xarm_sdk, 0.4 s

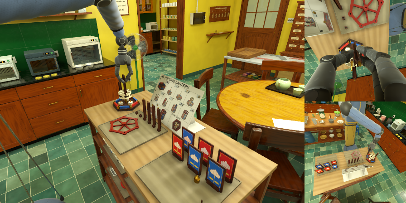R 849 -12 258, -6 1 -100, -94 33 6, 2, tips 0 -12 176, 15 12 178, -15 12 177. Base. Camera 307 -1088 679, 52 72 -45, 80 -60 -5
arm.set_servo_cartesian([849.4, -11.8, 258.2, 176.8, -0.5, -109.0])
arm.set_gripper_position(10)
arm.move_thumb(0.0, -12.0, 175.9)
arm.move_index(15.2, 12.1, 177.7)
arm.move_middle(-15.2, 12.3, 177.2)
base.move(0.0, 0.0, 0.0)

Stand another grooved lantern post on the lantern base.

arm.set_servo_cartesian([827.4, 102.0, 250.4, 176.4, -0.7, -122.5])
arm.set_gripper_position(0)
arm.move_thumb(0.0, 7.1, 166.4)
arm.move_index(15.2, -4.4, 170.8)
arm.move_middle(-15.2, -2.2, 170.6)
